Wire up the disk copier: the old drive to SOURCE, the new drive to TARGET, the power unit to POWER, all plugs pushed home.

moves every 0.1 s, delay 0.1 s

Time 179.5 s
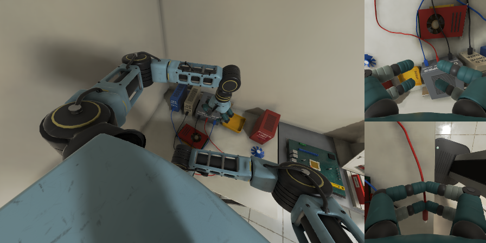C558 R507658278516599493460500408000t519496608i519506609m481507607r481493607e566583257 L536622336501600501423500564033t519525609i519476609m481475609r481525609e461564344 E540558

Rm500488490r500512490 B527495484
Ri500485487r500512489 B538493477
Rt500509492i500485486m500487489r500513489 B542492474
Rt500510492r500513488 B540493475
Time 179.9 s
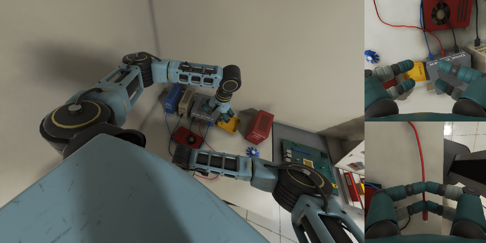C558 R507658279516598493460500408000t519496608i519505608m481507607r481493607e569583258 L537622336501600501423500564033t519525609i519476609m481475609r481525609e465564346 E540558

Ri500484486m500486488r500514488 B532494481
Rt500510491i500484485m500486487r500514487 B518496489
Rt500511491i500483485
Ri500483484r500515486
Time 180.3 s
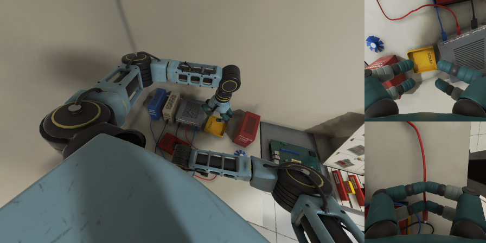C558 R505658277515599493460499408000t519496608i519505608m481506607r481493607e564582255 L535622334500600500423500564033t519525609i519476609m481475609r481525609e458564342 E540558

hold
hold
hold
hold
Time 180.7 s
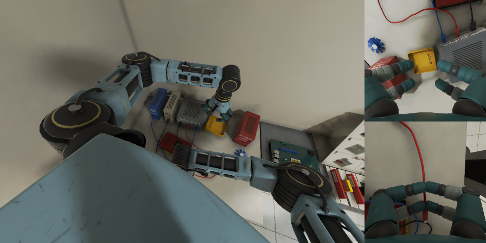C558 R507658278516598493460500408000t519496608i519505608m481506607r481493607e567583257 L536622336501600501423500564033t519525609i519476609m481475609r481525609e461564344 E540558

hold
hold
hold
hold
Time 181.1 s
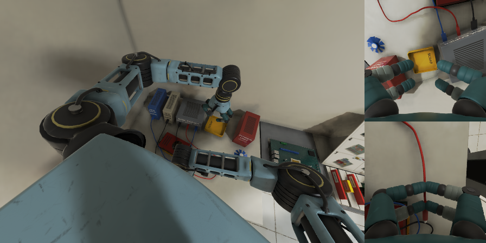C558 R506658278516598493460500408000t519496608i519505608m481506607r481493607e566583257 L536622336501600501423500564033t519525609i519476609m481475609r481525609e461564343 E540558

hold
R510495499500507500500 L512502500502506495500t500499500i500501500m500501500r500499500
R521490499500514500500 L524504501503513489500t500497499i500505498m500505498r500495498
R539485500500526500500 L541508501506524481500t500496500i500504500m500504500r500496500
